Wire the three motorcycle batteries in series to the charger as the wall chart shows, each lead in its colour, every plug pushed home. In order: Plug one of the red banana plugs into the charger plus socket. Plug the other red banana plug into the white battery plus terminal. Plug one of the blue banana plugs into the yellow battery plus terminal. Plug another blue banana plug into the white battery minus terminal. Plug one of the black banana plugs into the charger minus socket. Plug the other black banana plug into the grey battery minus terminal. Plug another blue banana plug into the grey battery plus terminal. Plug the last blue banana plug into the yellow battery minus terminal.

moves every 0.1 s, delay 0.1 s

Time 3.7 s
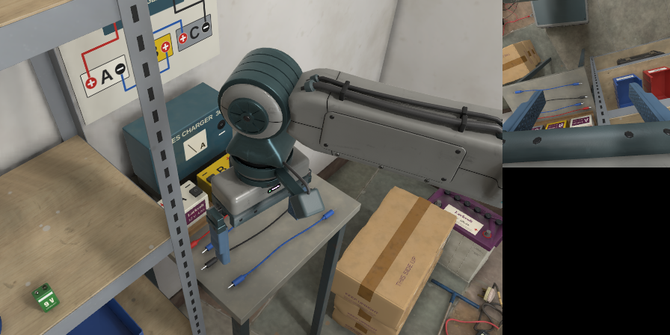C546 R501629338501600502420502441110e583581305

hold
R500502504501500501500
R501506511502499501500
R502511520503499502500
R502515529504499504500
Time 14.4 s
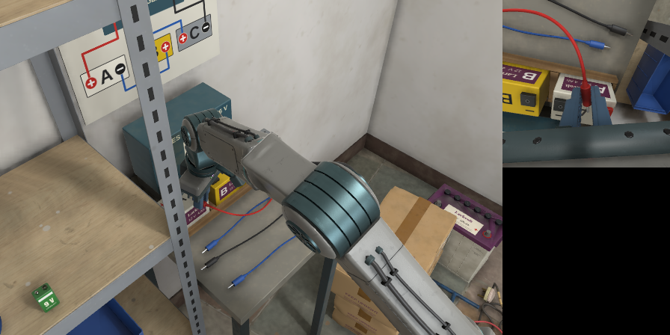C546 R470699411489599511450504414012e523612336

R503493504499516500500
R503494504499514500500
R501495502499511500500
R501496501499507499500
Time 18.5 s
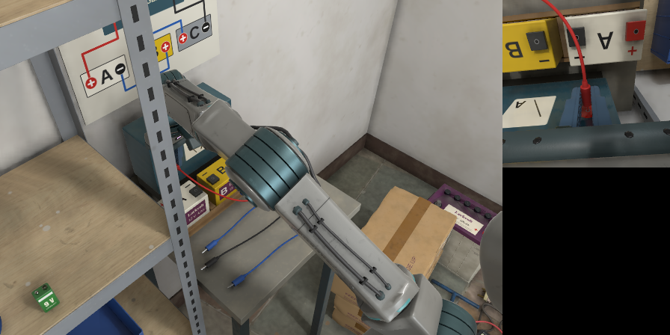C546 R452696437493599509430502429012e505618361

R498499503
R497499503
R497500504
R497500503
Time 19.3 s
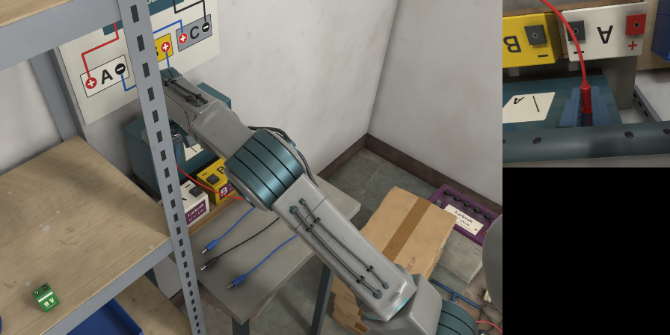C546 R451696438494599509430502429012e504620363

hold
R497500503
R496500504
hold
R497499504
R497499503501500501500
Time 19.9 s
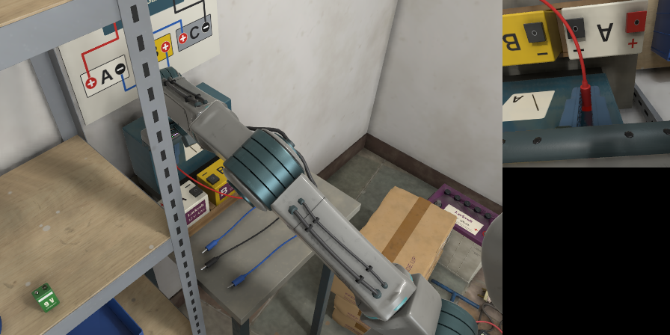C546 R450696439494599509430502429012e504621363

R497499504
hold
hold
R497500504
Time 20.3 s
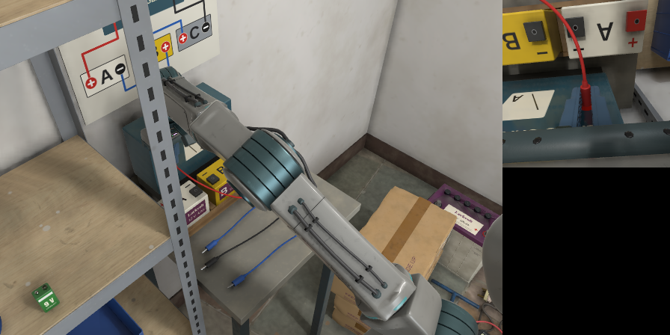C546 R450696439494599509430502429012e504622364

R496500504
hold
R495500505
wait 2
R496500504
R497500503
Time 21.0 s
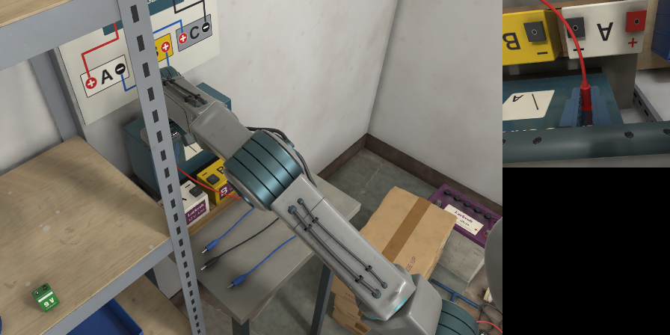C546 R450696439494599508430502429012e504622364

R498500502
R499500501
R500500501
R501499500
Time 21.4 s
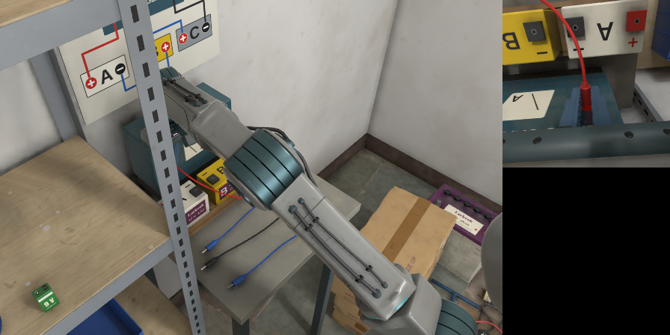C546 R450696439493599509430502429012e504621363

hold
hold
R501499500500500500514
R501499500500500500512
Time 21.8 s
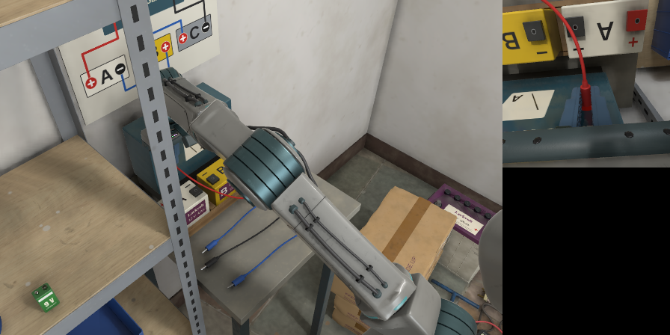C546 R450696439493599510430502429012e504620363

hold
hold
hold
hold
R501494498
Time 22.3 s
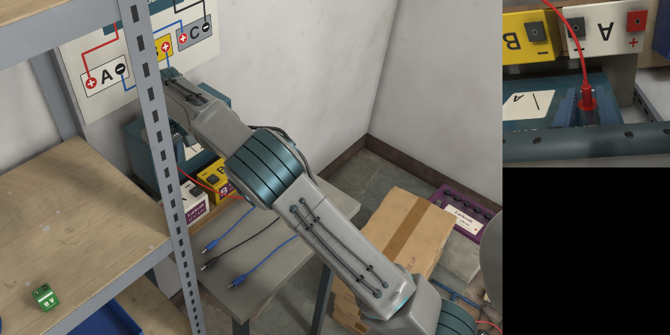C546 R450696439493599510430502429024e504620363

R503488498500501500500
R507485499500504500500
R511487500500507500500
R515491501500511500500
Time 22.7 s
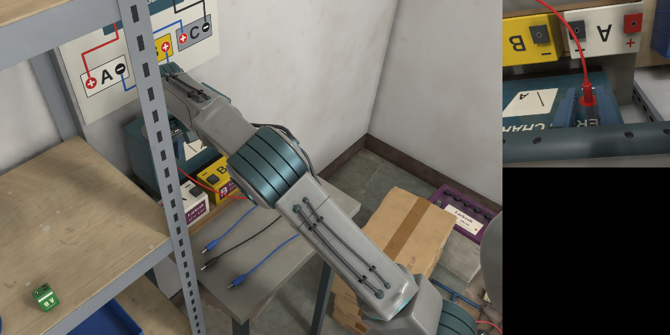C546 R452692439493599510428502431024e506618362

R517494502499514500500
R519498504499516500500
R521501505499517500500
R521501504499517500500
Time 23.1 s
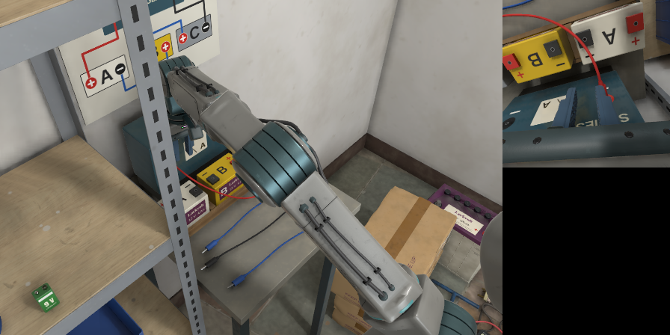C546 R460689440495599510414501449024e508614359

R521501505500518500500
R521501505500518500500e500498495
R521501504499518500500
R520501504499518500500
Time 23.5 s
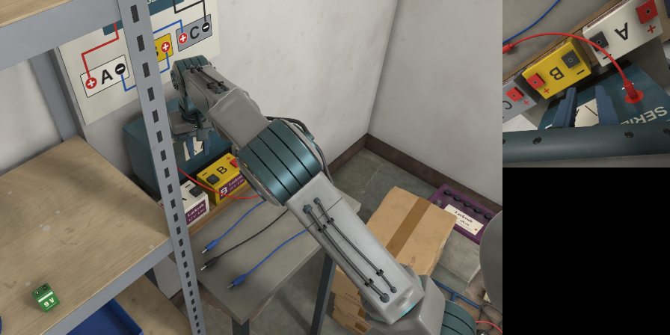C546 R469690442498599511404501474024e509612358

R521501505499517500500
R521502504499517500500
R520502505500518500500
R520503504500518499500
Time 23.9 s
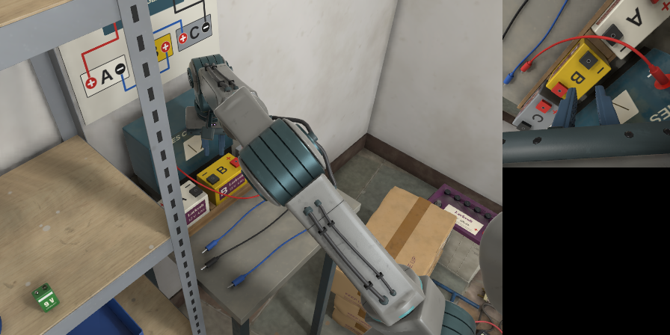C546 R477690443500600509400500497024e510611357

R521504504499517499500
R521506503499517500500
R520508504500518500500
R519510503499518500500
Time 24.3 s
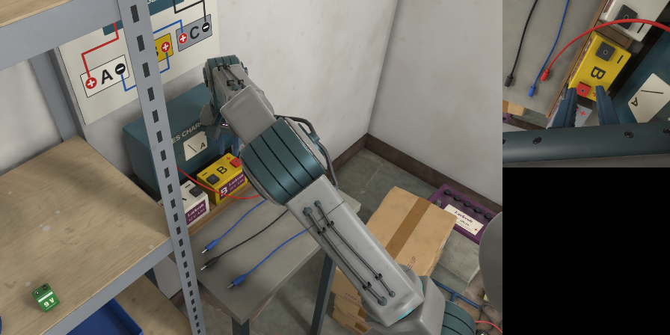C546 R486692445503600508403501523024e510611357

R519513502499518500500
R520514502499517500500e495504501
R519513502500517500500
R519513502500518500500
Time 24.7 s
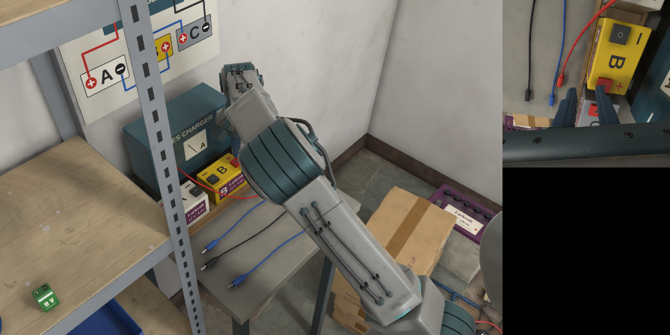C546 R495697446504600506412501548024e509612358

R520514502499518500500
R520514502499517500500
R518515502500517500500
R517518502500516500500
